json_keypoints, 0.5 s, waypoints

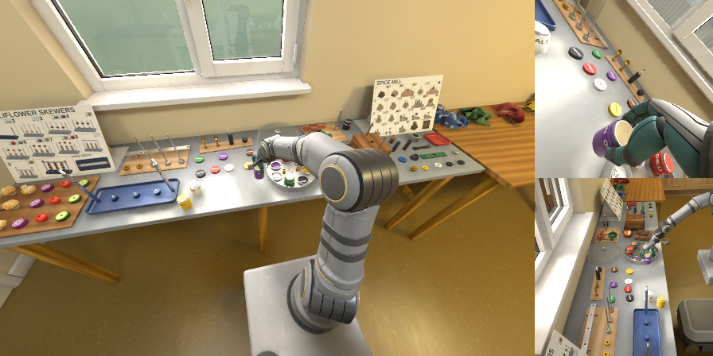R 534 72 96, -1 -1 -100, 97 22 -1, 37, tips 13 14 104, 18 64 105, 3 62 105. Base. Camera 16 143 635, 64 -13 -75, -20 -98 0
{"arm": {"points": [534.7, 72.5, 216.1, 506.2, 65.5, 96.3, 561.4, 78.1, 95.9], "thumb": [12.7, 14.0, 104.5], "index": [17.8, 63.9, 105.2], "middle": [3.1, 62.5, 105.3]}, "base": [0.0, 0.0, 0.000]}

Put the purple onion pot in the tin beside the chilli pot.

{"arm": {"points": [610.7, -19.0, 216.9, 591.4, -28.1, 97.0, 629.6, -10.6, 96.9], "thumb": [14.0, 35.7, 99.5], "index": [17.1, 50.1, 102.3], "middle": [3.6, 54.0, 103.1]}}
